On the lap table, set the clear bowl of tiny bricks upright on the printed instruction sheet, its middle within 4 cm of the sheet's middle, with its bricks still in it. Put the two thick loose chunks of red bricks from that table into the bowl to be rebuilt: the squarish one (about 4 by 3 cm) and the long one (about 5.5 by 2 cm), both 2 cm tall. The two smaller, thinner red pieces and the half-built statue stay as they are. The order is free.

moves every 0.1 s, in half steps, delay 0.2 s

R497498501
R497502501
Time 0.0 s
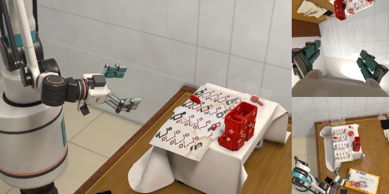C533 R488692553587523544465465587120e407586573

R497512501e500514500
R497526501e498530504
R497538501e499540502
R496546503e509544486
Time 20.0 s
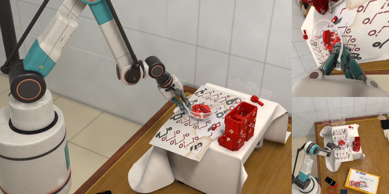C533 R541776649554583513419555479010e450633622

R499514497
R499512497500500500520
hold
hold
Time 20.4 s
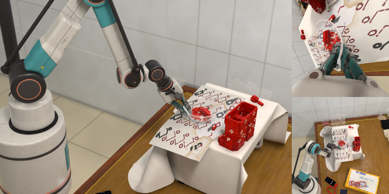C533 R541780649554583513419555479010e454636623

hold
hold
hold
hold
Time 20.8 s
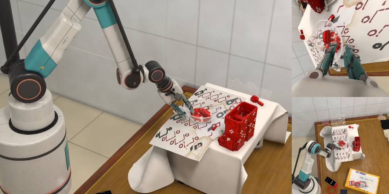C533 R541781649554583513419555479030e455636623

hold
R493488497
R487474496
R481456498
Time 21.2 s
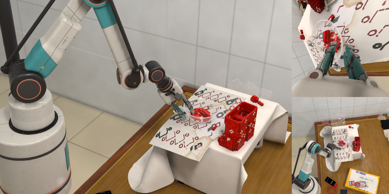C533 R540781649554583513419555479030e455636623

R487442500498498499530
R506440510490492498500
R532446522479484497500
R555452533476480495500
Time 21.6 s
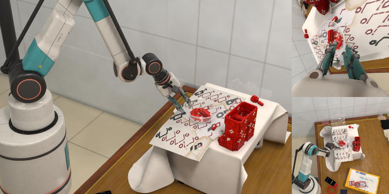C533 R538771649553584513420555477030e446630621

R570456540474478494500
R573458542474478494500
R575458542474478494500
R575464542472478493500
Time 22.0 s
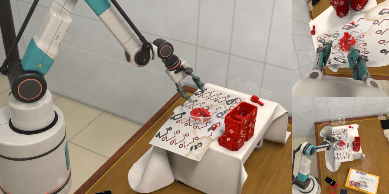C533 R551760657554584505426550455060e442628623

R573474542472478493500
R574484540474478494500
R576490541475478492500
R576500541475478492500
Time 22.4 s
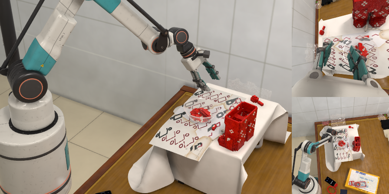C533 R568754667556582496437540433060e447632628

R575508542474478494500
R575518542472478493500
R575526542472478493500
R576530541474478494500
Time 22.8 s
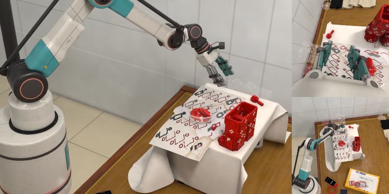C533 R585755677560579490451526417060e456642636

R574532540476478495500
R564530537477480493500
R558528532480482495500
R547524522485486495500
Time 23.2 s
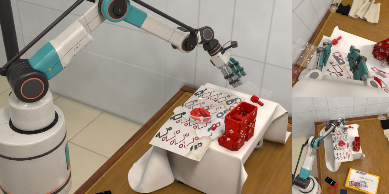C533 R602762686565574484466509406060e467659644

R538522509491492496500
R525518503496496498500
R517514497
hold
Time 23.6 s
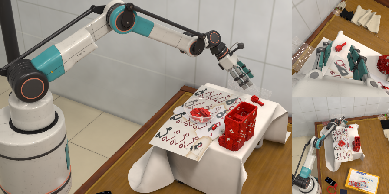C533 R612768691568571482475500403060e473673648

hold
hold
R499498497
hold
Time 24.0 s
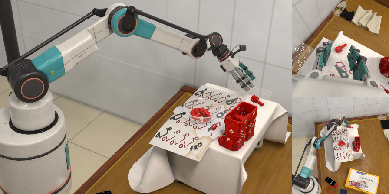C533 R614769690568571482475500403060e475676649

R501498498
hold
hold
hold
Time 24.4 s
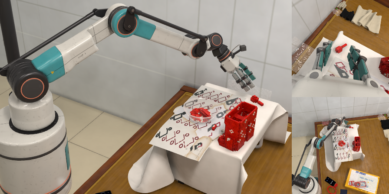C533 R614770690568571482475500403060e475677649

R502506496
R507518494
R514530493
R519538493500502500500
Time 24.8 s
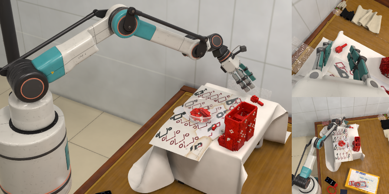C533 R614771690568571482475500403060e475677649

R519536493
R516530494
R514522493
R514516493
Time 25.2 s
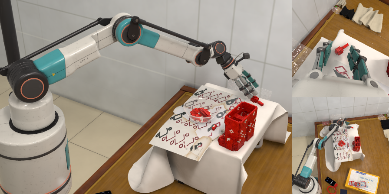C533 R619780689568571482474500403060e478686649

R512512494
R509510495
R506502496
hold
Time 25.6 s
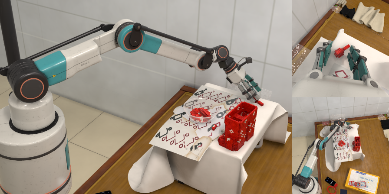C533 R622784688568571482474500403060e480693649

hold
R498496499501502498460
R498498499500502500460
R498498499500500500460
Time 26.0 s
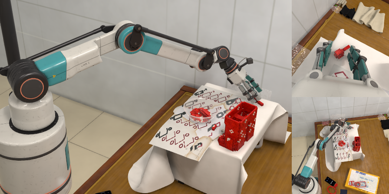C533 R622785688568571482474500403060e481694649

R499496497
R499496497500500500460
R499496497500500500490
R499496497500500500490
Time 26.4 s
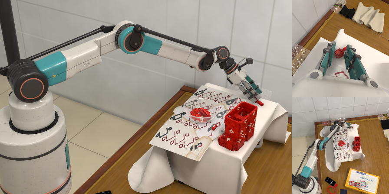C533 R622785688568571481474500404037e481694649

R499496497500500500490
hold
hold
hold
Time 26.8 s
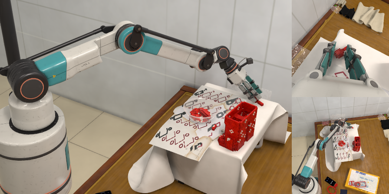C533 R622785688568571481474500404037e481694649

hold
hold
R498496499
R498494499
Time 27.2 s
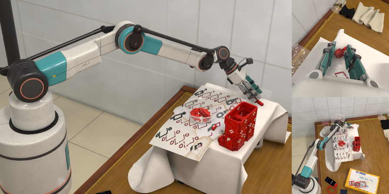C533 R622785688568571481474500404037e481694649

hold
hold
hold
R496484500
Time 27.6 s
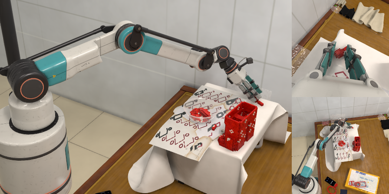C533 R622784688568571481474500404037e481694649

R491468500
R486452498
R478442494
R462444486499494502500
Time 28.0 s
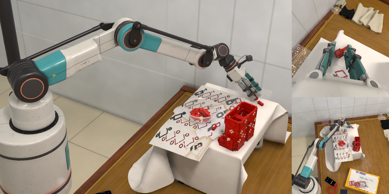C533 R621780688568571481474500404037e480691649

R446452479500488504500
R430464466502484505500
R417474456501480507500
R410478453500480509500
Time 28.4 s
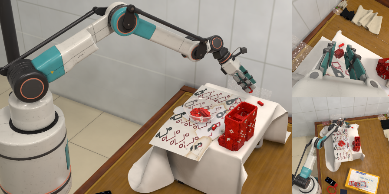C533 R612769685568572486480499402037e475674646

R408482452500480509500
R407484453498480508500
R408484452498480508500
R408486452499478511500
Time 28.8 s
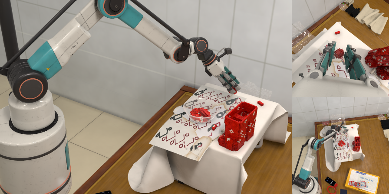C533 R591765675566575496496499400037e465653638

R408488452499478511500
R408490452500480509500
R409492454500480509500
R416492458498482508500
